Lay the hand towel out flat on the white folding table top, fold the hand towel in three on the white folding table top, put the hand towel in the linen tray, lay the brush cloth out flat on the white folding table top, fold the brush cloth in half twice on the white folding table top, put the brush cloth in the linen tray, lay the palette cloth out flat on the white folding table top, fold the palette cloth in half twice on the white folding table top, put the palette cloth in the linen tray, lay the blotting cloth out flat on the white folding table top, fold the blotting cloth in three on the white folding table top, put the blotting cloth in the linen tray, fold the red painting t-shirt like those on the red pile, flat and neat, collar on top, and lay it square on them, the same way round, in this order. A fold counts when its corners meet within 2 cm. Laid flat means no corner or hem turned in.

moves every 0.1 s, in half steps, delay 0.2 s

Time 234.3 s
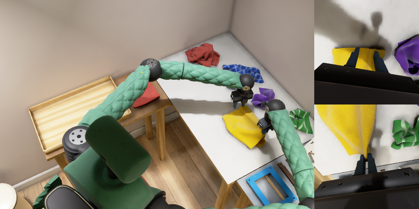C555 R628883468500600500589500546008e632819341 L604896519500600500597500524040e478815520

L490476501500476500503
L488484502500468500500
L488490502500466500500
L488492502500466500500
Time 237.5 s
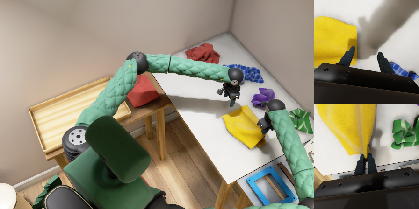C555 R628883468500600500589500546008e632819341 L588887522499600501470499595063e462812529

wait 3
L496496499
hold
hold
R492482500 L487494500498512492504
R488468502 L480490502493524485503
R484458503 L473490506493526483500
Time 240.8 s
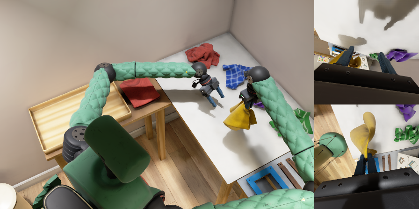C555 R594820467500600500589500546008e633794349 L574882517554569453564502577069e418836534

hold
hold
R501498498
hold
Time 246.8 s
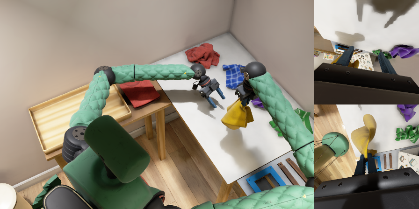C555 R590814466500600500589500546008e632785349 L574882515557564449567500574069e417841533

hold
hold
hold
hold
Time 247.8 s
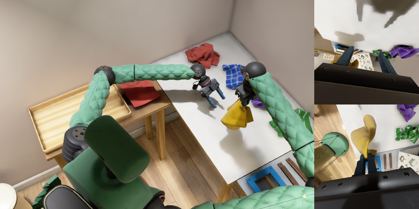C555 R590814466500600500589500546008e632785349 L574882515557564449567500574069e417841533

hold
hold
hold
hold
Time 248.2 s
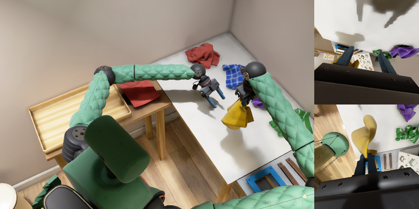C555 R590814466500600500589500546008e632785349 L574882515557564449567500574069e417841533

hold
hold
hold
hold
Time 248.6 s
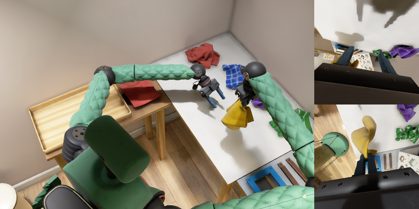C555 R590814466500600500589500546008e632785349 L574882515557564449567500574069e417841533

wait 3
R499498498500514500500 L496490495499500498503
R499498498500530500500 L495482491497502497497
R498500499500536500500e498498509 L493480490497502497500
R498500501502534499500 L495482489497502497492
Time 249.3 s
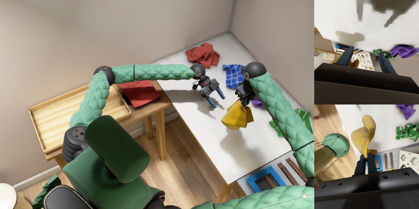C555 R590814466500600500592500540008e632785349 L574881515558564449567499574069e416841533

R498500501502534499500 L493482490496502495500
R498502499500536500500 L492482488496502495500
R498502499500536500500 L493482490497500497500
R498502499500534500500 L495482489497500497496
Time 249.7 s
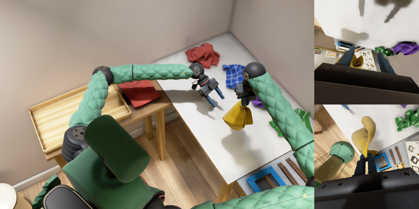C555 R590815466500600500599500515009e632784349 L573878513559561446568499573064e415841532

R498502499500534500500 L495480489496502495500
R498500499500534500500 L495480489494502495500
R498500499500536500500e498500509 L493482492
R499500498500534500500 L493482492497502497497
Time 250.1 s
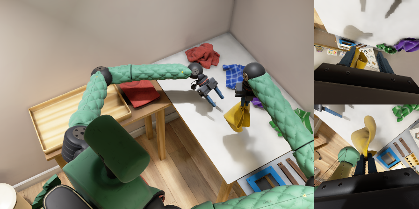C555 R590816466500600500599500489009e632784349 L572874511560557444569499573060e413841532

R499500498500534500500 L493480492496502495500
R499502498500534500500 L493482492
R498502499500534500500 L493480492497500497500
R498502499502536499500 L495480489496502495496
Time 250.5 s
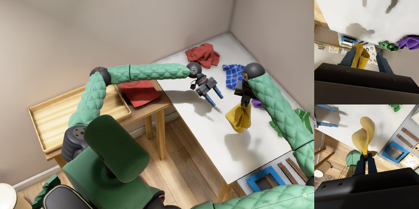C555 R589817466500600500594500465008e632784349 L571871510561554442569500572057e411842532

R498500499502536499500 L493484490496502495500
R499500498500534500500e497500511 L493484490497502497500
R499500498500534500500 L493482492495502497500
R498500499500534500500 L495482491495502497496
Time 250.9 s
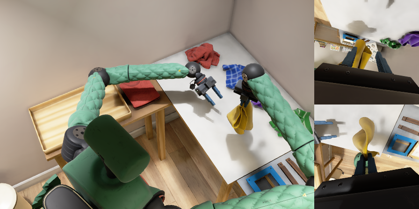C555 R589818467500600500581500442008e632784349 L569868508562551440570499572053e409843532

R498500499500534500500 L495482491497500497500
R500502500500534500500 L497482489496500495500
R499502498500536500500 L496482487496502495500
R498500499502536499500 L497484484497502497500
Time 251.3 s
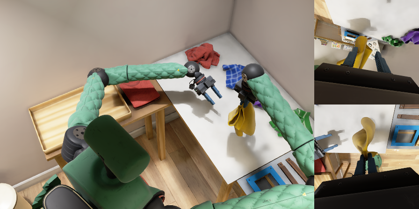C555 R589819467500600500564500423008e632783350 L568864507563548438570500571049e408843532

R498500499502534499500e498500509 L499482484497500497500
R499502498500534500500 L500482485496500495497
R499502498500534500500 L498482488496502495507
R498502499500536500500 L498482486495502497505
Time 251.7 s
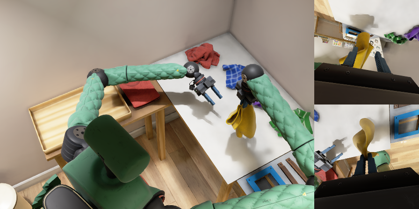C555 R589820467500600500543500410008e632783350 L568861504563544437571500571049e407844531

R498500499500536500500 L500480485495500497500
R498500499500534500500 L500480485496500495500
R499500498500534500500e498500509 L499482484496502495500
R499500498500534500500 L500482485497502497500
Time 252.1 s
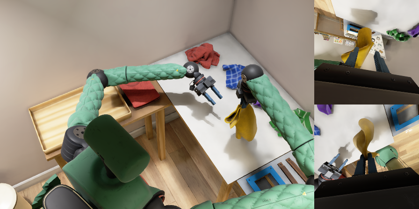C555 R589821467500600500517500402008e632783350 L568858501564540435571500570044e407845531

R499500498502536499500 L500482485497500497500
R498502499502534499500 L498482486494500495497
R498500499500534500500 L498482486
R498502499500534500500 L498482486497502497495
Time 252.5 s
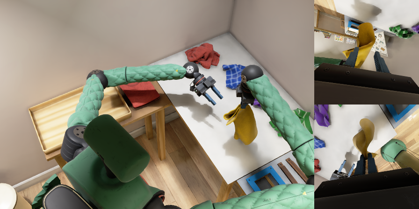C555 R589821467500600500492500400008e632782350 L568855499565537433572500570044e407846530

R498502499500534500500 L500482485496502495505
R499500498500536500500e497500511 L500484485494500495500
R499500498500536500500 L500482485494500495500
R499500498500534500500 L500482485
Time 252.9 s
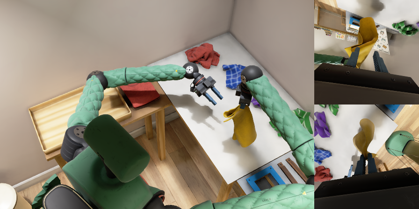C555 R588822467500600500467500406008e632782350 L568852496565533432572500569039e406847530

R498502499500534500500 L500482485497502497500
R498502499500534500500 L500484487496502495497
R498502499500534500500 L500484487496500495507
R499500498500532500500 L498482488497500497500
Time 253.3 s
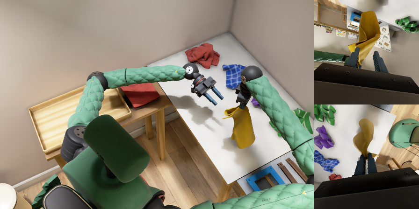C555 R588823467500600500444500417008e632781350 L568849494566529430573500568036e407848529

R499498498502520499500 L497488490498500499500
R499498496502508499500e498500507
R497496497500502500500
R499496498
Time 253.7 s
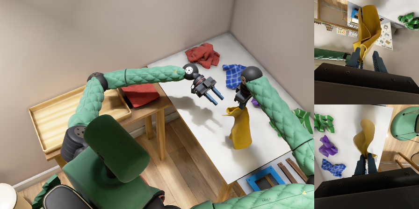C555 R588824468500600500430500429008e632782350 L568847492566526430573500569036e407850529

L499496498
R499498498
hold
hold
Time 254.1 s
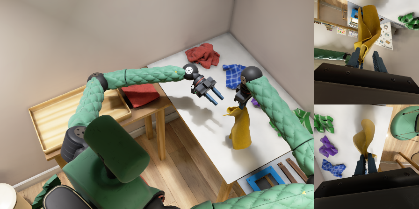C555 R588824468500600500430500429008e632781350 L568847492566526430573500569036e407850529

hold
hold
L501498498
R499498498
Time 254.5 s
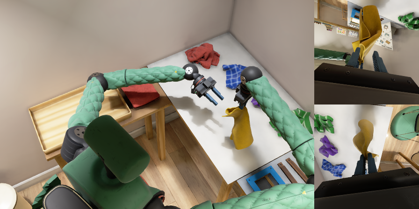C555 R588824468500600500430500429008e632781350 L568847492566526430573500569036e407850529

L499498498
hold
hold
hold
